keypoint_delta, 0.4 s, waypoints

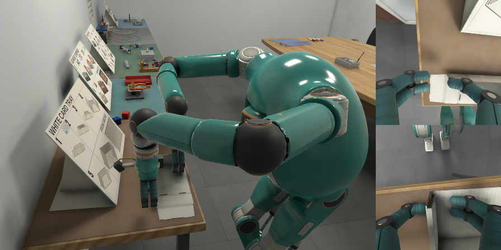R -29 629 861, 0 100 -3, 16 -3 -99, 39, tips 0 -29 130, 12 27 130, -12 27 130. L -98 558 620, -1 100 2, -17 -2 99, 30, tips 0 24 130, 12 -23 131, -12 -23 131. Base. Camera 629, 1 47 88, 100 -2 0

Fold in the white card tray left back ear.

R499512499499498516502501494t500499501i500510506m500510506 L503547499500500503502500495t500500500i500500499m500500500 B500500500
